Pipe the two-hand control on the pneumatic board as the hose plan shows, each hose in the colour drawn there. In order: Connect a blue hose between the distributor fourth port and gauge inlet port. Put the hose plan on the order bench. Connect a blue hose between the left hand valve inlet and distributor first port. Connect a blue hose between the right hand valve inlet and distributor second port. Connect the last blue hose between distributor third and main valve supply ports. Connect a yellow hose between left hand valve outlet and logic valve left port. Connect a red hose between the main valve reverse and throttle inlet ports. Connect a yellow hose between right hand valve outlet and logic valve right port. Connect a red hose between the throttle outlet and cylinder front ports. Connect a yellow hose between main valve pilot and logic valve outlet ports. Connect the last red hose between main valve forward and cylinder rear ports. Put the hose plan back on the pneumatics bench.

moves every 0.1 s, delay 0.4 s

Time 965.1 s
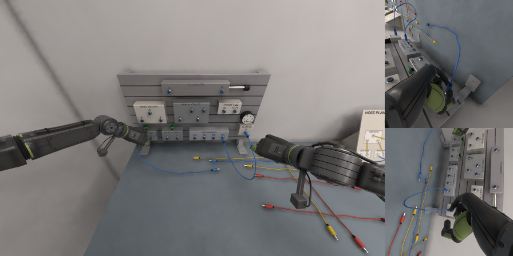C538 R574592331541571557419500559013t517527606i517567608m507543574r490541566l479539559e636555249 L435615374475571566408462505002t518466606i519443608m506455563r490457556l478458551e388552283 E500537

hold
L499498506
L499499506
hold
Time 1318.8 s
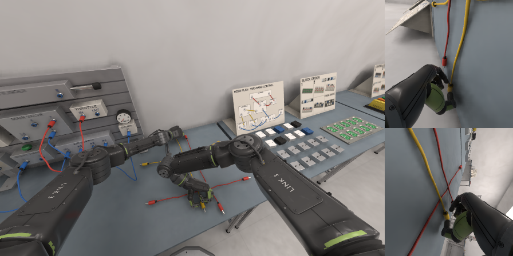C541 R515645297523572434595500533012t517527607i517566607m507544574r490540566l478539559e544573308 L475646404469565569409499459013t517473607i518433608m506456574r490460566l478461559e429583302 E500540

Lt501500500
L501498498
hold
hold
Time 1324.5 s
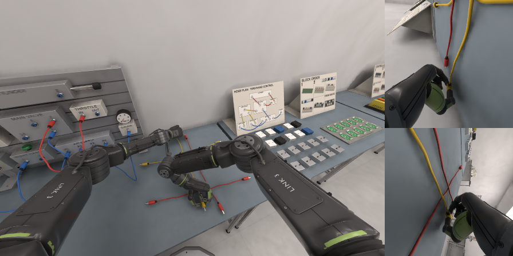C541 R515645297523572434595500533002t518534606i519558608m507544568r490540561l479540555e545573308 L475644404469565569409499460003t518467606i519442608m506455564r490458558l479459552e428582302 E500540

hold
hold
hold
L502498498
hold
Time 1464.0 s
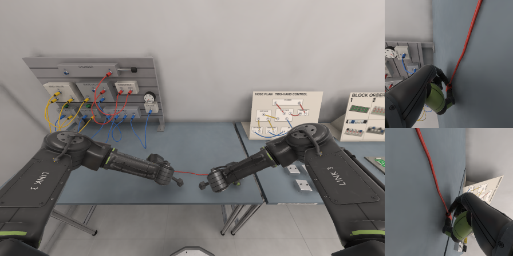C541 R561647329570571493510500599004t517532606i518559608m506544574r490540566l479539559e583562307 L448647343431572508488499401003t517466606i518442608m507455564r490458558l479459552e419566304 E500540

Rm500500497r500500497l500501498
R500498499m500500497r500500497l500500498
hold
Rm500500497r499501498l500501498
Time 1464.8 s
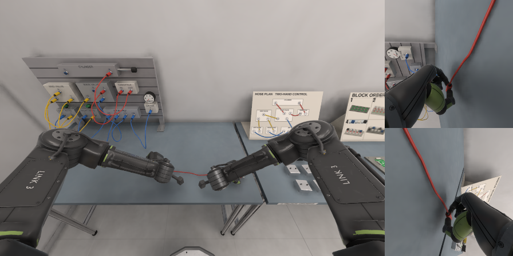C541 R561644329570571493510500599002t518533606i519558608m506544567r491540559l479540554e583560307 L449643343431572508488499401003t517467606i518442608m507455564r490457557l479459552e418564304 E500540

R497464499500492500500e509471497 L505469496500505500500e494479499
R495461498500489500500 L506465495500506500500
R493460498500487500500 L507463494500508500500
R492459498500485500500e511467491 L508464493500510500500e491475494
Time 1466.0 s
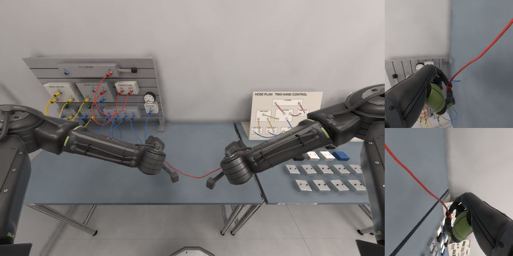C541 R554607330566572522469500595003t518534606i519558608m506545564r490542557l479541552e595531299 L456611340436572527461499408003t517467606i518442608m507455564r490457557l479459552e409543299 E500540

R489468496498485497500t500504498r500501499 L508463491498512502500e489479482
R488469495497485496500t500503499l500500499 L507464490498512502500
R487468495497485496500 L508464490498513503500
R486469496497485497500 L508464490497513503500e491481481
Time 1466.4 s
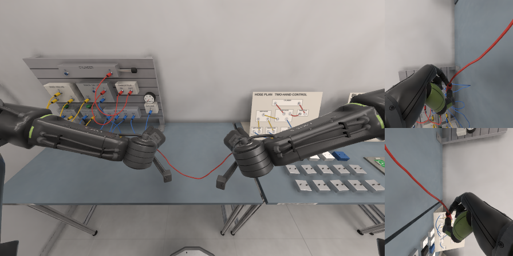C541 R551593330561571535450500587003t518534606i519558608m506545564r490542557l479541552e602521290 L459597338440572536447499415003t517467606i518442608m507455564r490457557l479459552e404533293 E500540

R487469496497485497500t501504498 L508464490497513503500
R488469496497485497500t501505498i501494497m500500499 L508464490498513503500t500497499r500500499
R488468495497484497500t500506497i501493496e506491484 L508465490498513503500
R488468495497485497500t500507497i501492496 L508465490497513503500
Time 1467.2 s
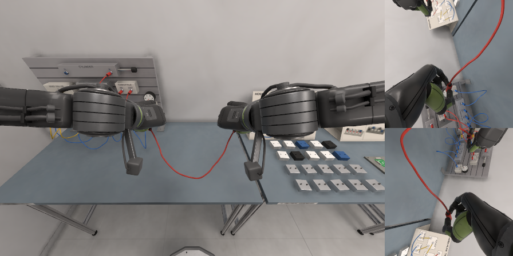C541 R539564328546569555416514553003t518534606i519558608m506545563r490542556l478541551e609509274 L468565331453570554419489443003t517467606i518442608m507455564r490457557l479459552e396518278 E500540

R495488498499495499500t500506497i501493496r500501499 L503487496499505501500e501495495
Rt500503498i500496497
R500498498500499500500
hold
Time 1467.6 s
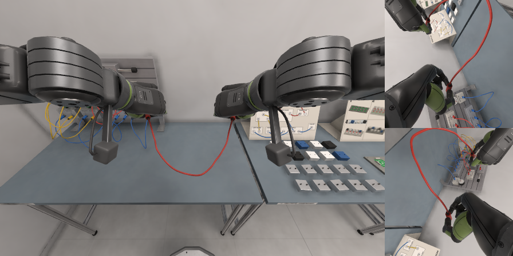C541 R533552327538569561408519535002t518534606i519558608m506545563r490542556l478541551e610507271 L471552328460570559410483459003t517467606i518442608m507455564r490457557l479459552e394515274 E500540

Ri501495498m500500501r500500501 L500499499
hold
B501504500
B503511500
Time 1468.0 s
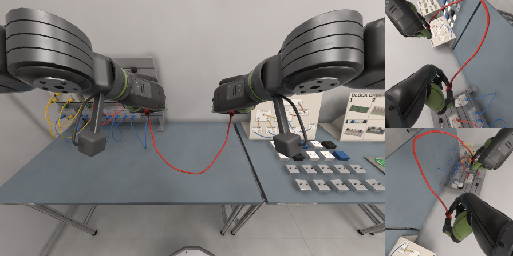C541 R532549326535570563407520530003t518534606i518558608m506545563r490543556l478541551e610507270 L472548327462570560409482463003t517467606i518442608m507455564r490457557l479459552e394513272 E500540

B505518500
B507525500
B509531500
B511538500
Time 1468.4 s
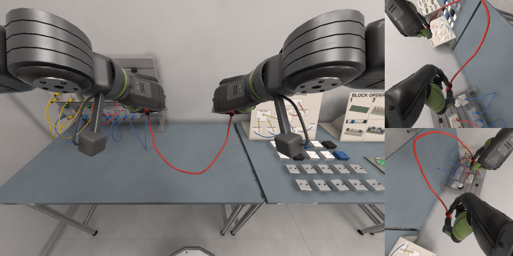C541 R532549326535570563407520530003t518534606i518558608m506545564r490543557l478541551e610507270 L472548327462570560409482463003t517467606i518442608m507455564r490457557l479459552e394513272 E500540

B513543501
B514548501
B515553500
B516557500
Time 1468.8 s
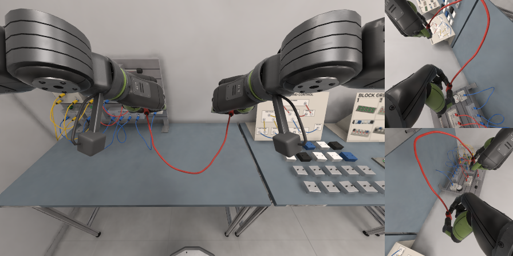C541 R531549326535570563407520530002t518534606i518558608m506545564r490543557l478541551e607507271 L471548327462570560409482463003t517467606i518442608m507455564r490457557l479459552e391514273 E500540

B517560500
B518563501
B518564500
B519565500
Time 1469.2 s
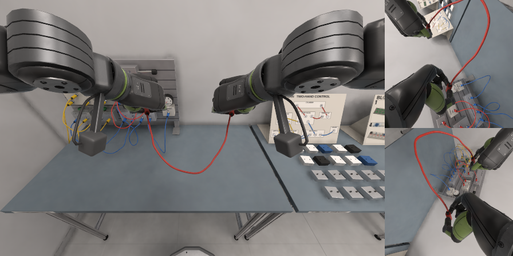C541 R532549326535570562407520530002t518534606i518558608m506545564r490543557l478541551e607507271 L472548327462570560409482463003t517467606i518442608m507455564r490457557l479459552e391513273 E500540

B519565500
B518565501
B517563501
B517560501
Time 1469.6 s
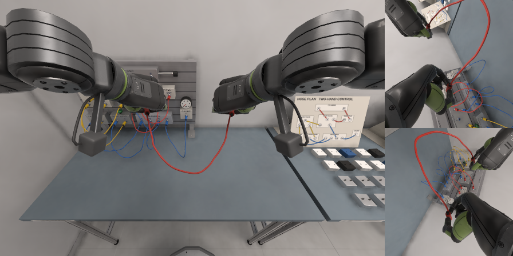C541 R532549326535570563407520530002t518534606i518558608m506545564r490543557l478541551e610507270 L472548327462570560409482463003t517467606i518442608m507455564r490457557l479459552e394513272 E500540

B517557500
B516554500
B514550500
B512544500
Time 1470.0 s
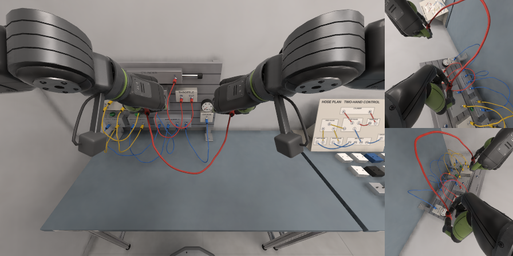C541 R532549326535570562407520530002t518534606i518558608m506545564r490543557l478541551e611507270 L472548327462571560409482463003t517467606i518442608m507455564r490457557l479459552e395513272 E500540

B511538500
B510532500
B508527500
B505520500
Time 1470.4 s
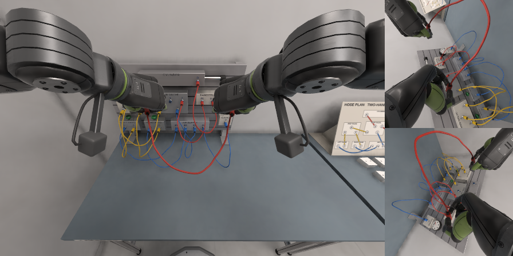C541 R532549326535570562407520530002t518534606i518558608m506545564r490543557l478541551e611507270 L472548327462571560409482463003t517467606i518442608m507455564r490457557l479459552e395513272 E500540

B503512501
B501505501
hold
hold
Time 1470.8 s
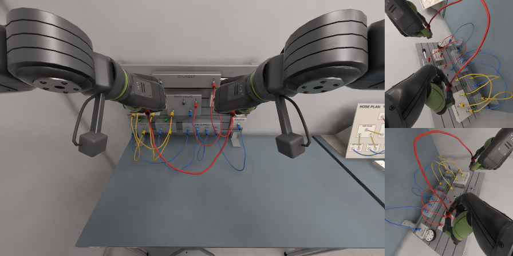C541 R533549326535570562407520530002t518534606i518558608m506545564r490543557l478541551e612507270 L472548327462571560409482463003t517467606i518442608m507455564r490457557l479459552e395513272 E500540

hold
hold
hold
hold
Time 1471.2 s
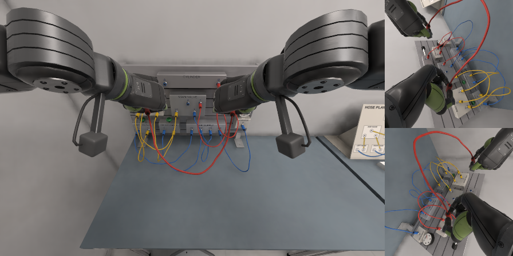C541 R533549326535570562407520530002t518534606i518558608m506545564r490543557l478541551e612507269 L472548327462571560409482463003t517467606i518442608m507455564r490457557l479459552e396513272 E500540

hold
hold
R496501501500499500500 L498499500
R490503504500497499500 L495499502500501500500
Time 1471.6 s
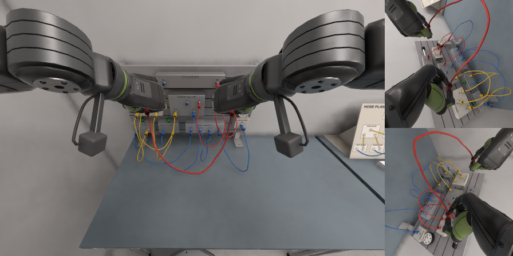C541 R532549326535570563407520530002t518534606i518558608m506545564r490543557l478541551e610507270 L472548327462570560409482463003t517467606i518442608m507455564r490457557l479459552e394513272 E500540

R483506508500496498500 L492499504500502501500
R478508510500495498500 L489498505500502501500
R475509512499493497500t500502499i501495497 L488498506500502501500
R474510513499493497500 L487498506500502500500
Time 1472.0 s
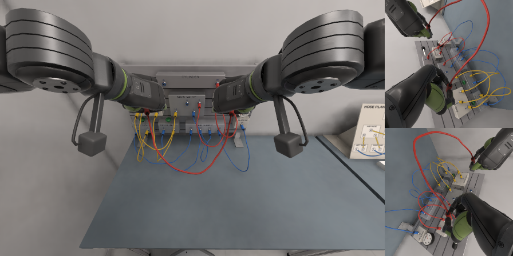C541 R532549326535570563407520530002t518534606i518558608m506545564r490543557l478541551e610507271 L472548327462570560409482463003t517467606i518442608m507455564r490457557l479459552e394514272 E500540

R474510512500493498500t500503499i501494497e477498518 L488498506500502501500
R475510512500493498500t500502499i501495497 L488497506500502501500
R475509512500493498500 L489497506499503501500
R476510513500493498500 L489498506499503501500
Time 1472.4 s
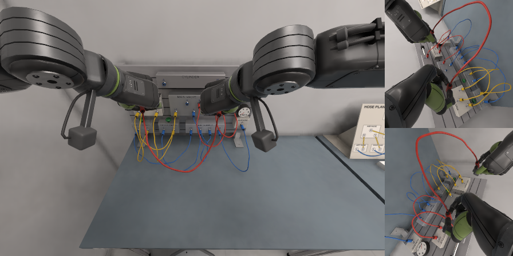C541 R523553331532569565405524522002t518534606i518558608m506545564r490543557l478541551e603506278 L467548330463570561408481466003t517467606i518442608m507455564r490457557l479459552e391516271 E500540

R480511517500494499500 L488498506500502501500
R486513521500495499500t499503499 L488498506500502501500
R489514523500496500500 L489498507500502501500
R490515523501496501500e488511513 L490498508500502501500
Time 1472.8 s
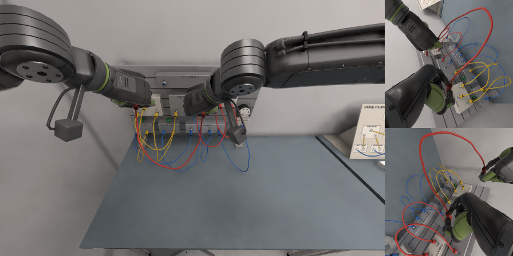C541 R511558337528569567405528512003t518534606i519558608m506545564r490543557l478541551e593506286 L462548333464570562407480469003t517467606i518442608m507455564r490457557l479459552e388520269 E500540

R490515523501496501500 L491499509500503500500
R490514523500496500500i501494497r499500499 L493500509500503500500
R492512526499497500500i501495497m500500499 L493500510500503500500
R495510528498497500500 L493500510
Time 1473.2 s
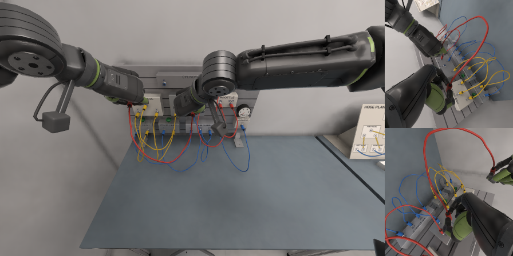C541 R504563346525569569405529505003t518534606i519558608m506545564r490543557l478541551e586510293 L457547336465570562406479472003t517467606i518442608m507455564r490457557l479459552e385523267 E500540

R498508526497497501500 L493500510500502500500
R500506523497497501500 L495500508501503500500
R500504517t501504498i501494497 L497500505
R500503510499499500500t501503499i501495498 L498499503e500498499
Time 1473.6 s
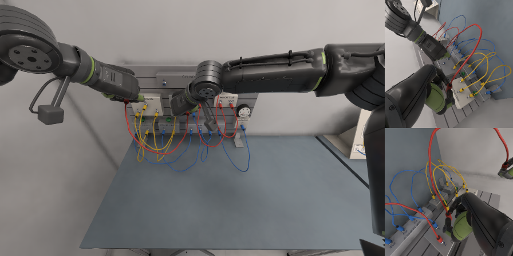C541 R499570357521569569404529500003t517533606i519558608m506545564r490543556l478541551e581516298 L453548341468570564405478476003t517467606i518442608m507455564r490457557l479459552e384526267 E500540

R500500504 L499498501
hold
Rt500503498m500500501 Lt499497499
hold
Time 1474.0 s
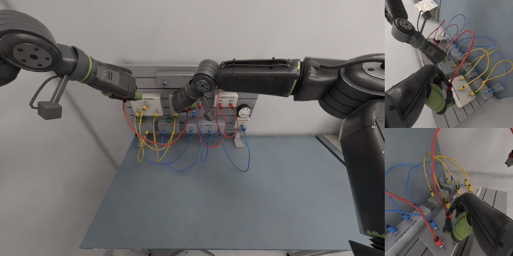C541 R498573367518572567404529495003t517533606i519557607m506545563r489543556l478541551e578522302 L450548344470570565405479479003t517467606i518442608m507455564r490457557l479459552e383528266 E500540

R502499499 L501499499
hold
hold
R502499498 L502499499
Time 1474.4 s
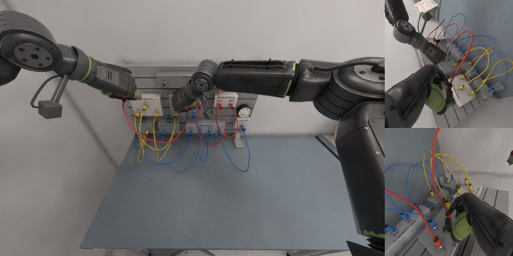C541 R498574369518572567404529494003t518533607i519557608m506545563r489543556l478541551e577523303 L450548345470570565405479479003t517467606i518442608m507455564r490457557l479459552e383527266 E500540

hold
hold
hold
R502499500
R501499501
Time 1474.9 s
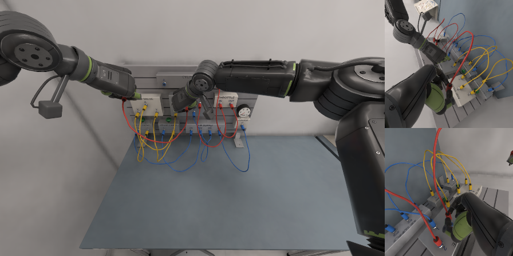C541 R498574369518572567404529494003t518533607i519557608m506545564r489543556l478541551e577523303 L450548345470570565405479479003t517467607i518442608m507455564r490457557l479459552e383527266 E500540

R501499503
R501499504500501500500
R501499504
R500500504501501500500
R500500504501501500500
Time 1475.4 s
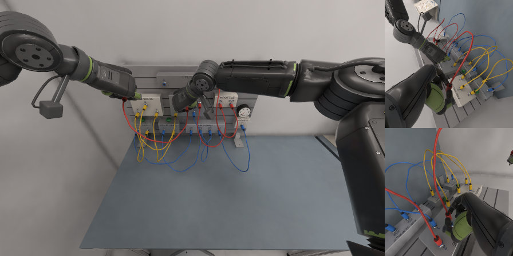C541 R498574369518572567404529494003t518533607i519557608m506545564r489543556l478541551e577524303 L450548345470570565405479479003t517467607i518442608m507455564r490457557l479459552e383527266 E500540

R501499503e495499500
R501498502
R501498501
R501499501 L502498498500501500500
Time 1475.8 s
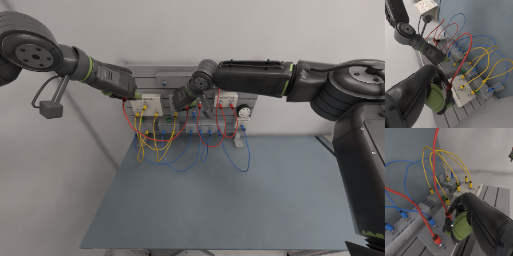C541 R498574371519572567404529496003t518533607i519557608m506545564r489543556l478541551e576524304 L450548345470570565405479479003t517467607i518442608m507455564r490457557l479459552e383527266 E500540

R502499501
R501499502 L501499499
R501499502500501500500
R501500502
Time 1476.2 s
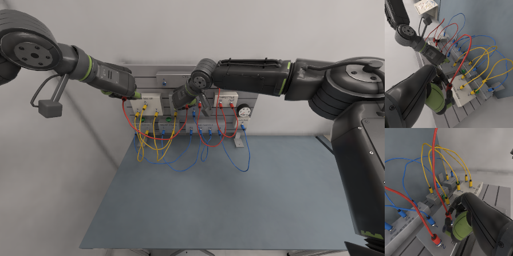C541 R498574373519572567404529496003t518533607i519557608m506545564r489543556l478541551e575524304 L450548345470570565405479479003t517467607i518442608m507455564r490457557l479459552e384527266 E500540

R501500502t499504498
R501500502t500505498i501495497m500500499
R501499499t500506497i501494496
hold
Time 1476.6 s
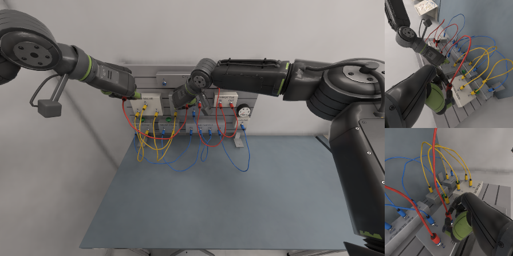C541 R498574374519572567404529497003t518533606i519557608m506545564r489543556l478541551e574524304 L450548345471570565404479480003t517467607i518442608m507455564r490457557l479459552e383527266 E500540

hold
hold
hold
hold
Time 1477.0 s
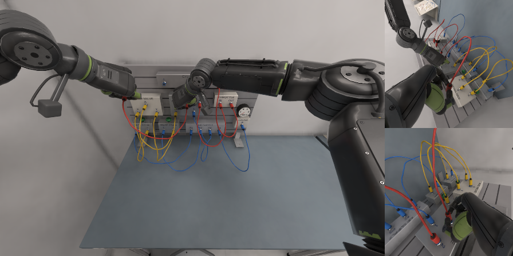C541 R498574375520572567404529497003t519533606i519557608m506545563r489543556l478541551e574524305 L450548345471570565404479480003t517467607i518442608m507455564r490457557l479459552e383527267 E500540

Ri501494497
R501499500t500508496i501492496
R501499501
R502499502t499509495i501491495
R502499503t500511494i502489494
R502499503t500513493i502488493
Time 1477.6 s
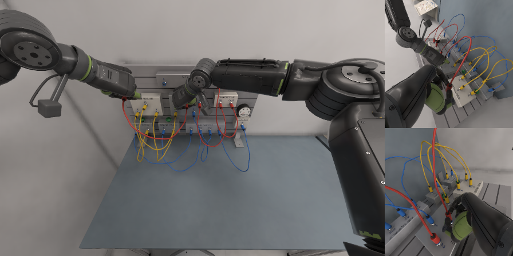C541 R498574374520572567404529497003t519533606i519557607m506545563r489543556l478541551e574524304 L450548345471570565404479480003t517467607i518442608m507455564r490457557l479459552e383527266 E500540

R502499503t500515492i503486492
R502499504t501517491i503484491
R501500504t501518490i501484490
R501499505i503483489
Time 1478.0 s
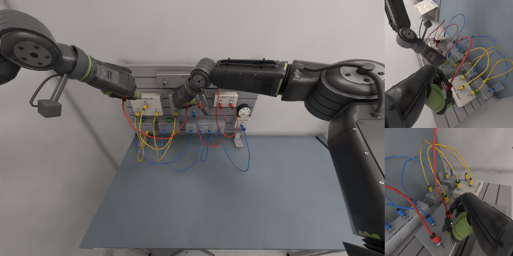C541 R498574375520572567404529497002t519533606i518557607m506545563r489543556l478541551e574525305 L450548345471570565404479480003t517467607i518442608m507455564r490457557l479459552e383527266 E500540

R502498506
R502499507t500518489
R503499507
R503499507
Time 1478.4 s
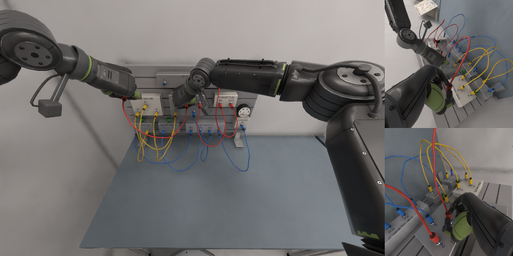C541 R498574376520572567404529497002t519534606i518557608m506545563r489543556l478541551e573525305 L450548346471570565404479480003t517467607i518442608m507455564r490457557l479459552e383527267 E500540

R503499507
R502499507
R502499507
R502499508
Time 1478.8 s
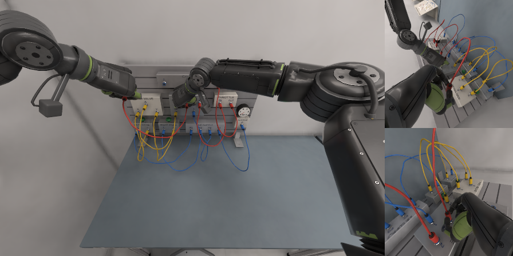C540 R497574377520572567404529497002t520533606i519557607m506545563r489543556l478541551e572526306 L450548346471570565404479480003t517467607i518442608m507455564r490457557l479459552e383527267 E500540

hold
R502499508
hold
hold
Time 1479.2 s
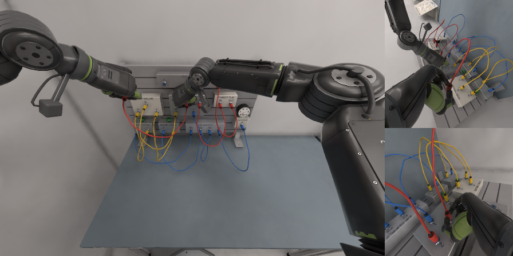C540 R497574378520572566404529497002t521533606i519557607m506545563r489543556l478541551e572526307 L450548346471570565404479480003t517467607i518442608m507455564r490457557l479459552e383527268 E500540

R502500501
hold
hold
Rt497518489 Lt501497498
hold
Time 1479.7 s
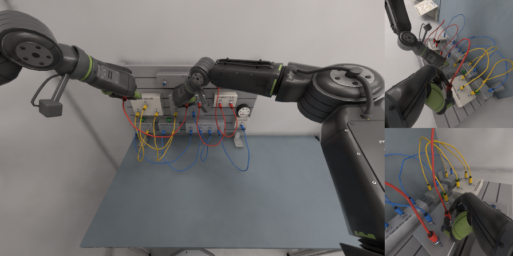C540 R497574379520572567404529497002t521533606i519557607m506545563r489543556l478541551e571527307 L450548346471570565404479480003t517467607i518442608m507455564r490457557l479459552e383527268 E500540

hold
R502500501
R502500500
R502500499
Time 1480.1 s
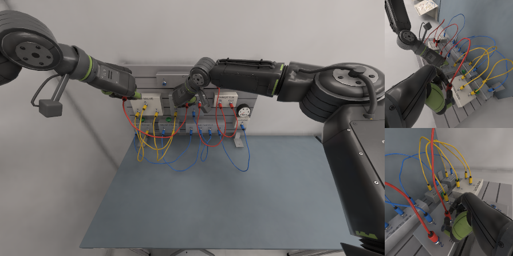C541 R497574378520572567404529497002t521533606i519557607m506545563r489543556l478541551e572526306 L450548346471570565404479480003t517467606i518442608m507455564r490457557l479459552e383527267 E500540

R502499498
R502499498
R502499497t497516490i503485490l500501500
R502499496t496512493i502489493m500501499l500501499
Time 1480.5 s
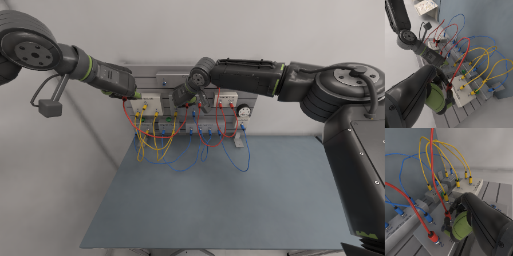C541 R498574377520572567404529497002t521533606i518557607m506545563r489543556l478541551e573526306 L450548346471570565404479480003t517467606i518442608m507455564r490457557l479459552e383527267 E500540

Rt496508495i501492495r500501499
R501498496t498509495i502490495r500500499
R501498496t499510494i503488493
Rt500512493i503486491m500499501
